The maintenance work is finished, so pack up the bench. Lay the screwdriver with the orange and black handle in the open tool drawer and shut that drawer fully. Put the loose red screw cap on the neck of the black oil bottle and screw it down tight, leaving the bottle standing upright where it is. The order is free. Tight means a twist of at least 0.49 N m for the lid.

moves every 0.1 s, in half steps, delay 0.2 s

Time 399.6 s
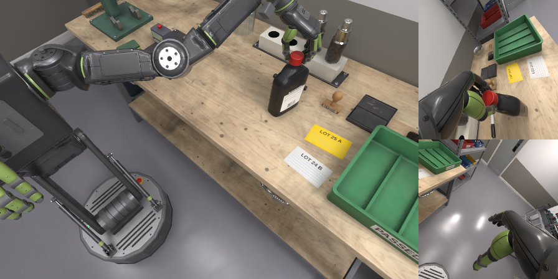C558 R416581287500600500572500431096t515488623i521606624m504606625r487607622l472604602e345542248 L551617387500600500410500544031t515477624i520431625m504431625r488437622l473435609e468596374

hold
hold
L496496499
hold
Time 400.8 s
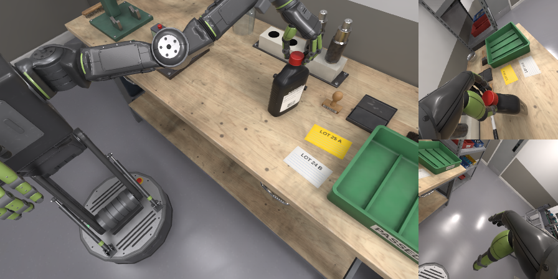C558 R416581287500600500572500431096t515488623i521606624m504606625r487607622l472604602e345542248 L551617387500600499413500549036t515479624i520428625m504428626r488435622l473433609e467595376

Lt500525500i501474500m500476500r500470500l499472497
Lt500519500i501481500
Lr500486499l501490496
Lt500502500
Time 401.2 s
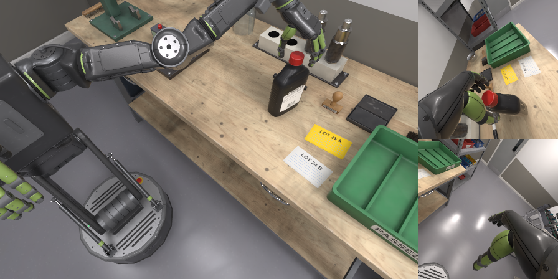C558 R416581287500600500572500431096t515488623i521606624m504606625r487607622l472604602e345542248 L551617387500600499413500550079t515500625i521405626m504408626r488410622l471407608e467595376

L496498500500494500500r500498500
L496496500500478500500
L496496500498462499500
L496492500497450501500
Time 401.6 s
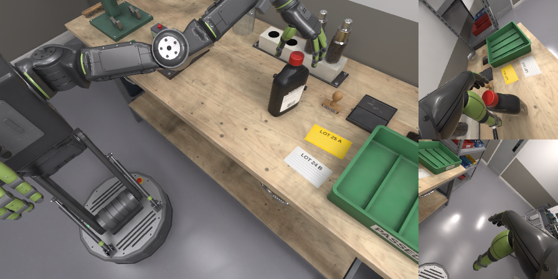C558 R416581287500600500572500431096t515488623i521606624m504606625r487607622l472604602e345542248 L551617387500600499411500546089t515505624i521401625m504402626r487401621l472401605e467595376

L496490500497440501500
L496490500496434500500
L494492500496434500500
L494492500494434500500
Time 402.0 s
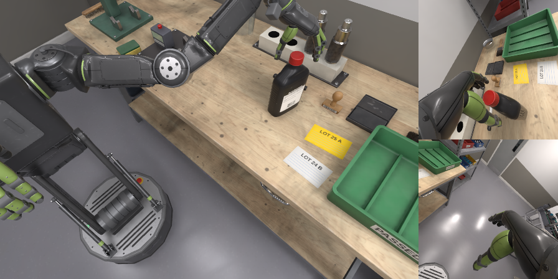C558 R416581287500600500572500431096t515488623i521606624m504606625r487607622l472604602e345542248 L551615387501600497400501508089t515505624i521401625m504402626r487401622l472401605e467602367

L492492499491434496500
L490494498488434491500
L486496497488434487500
L486496497486436486500
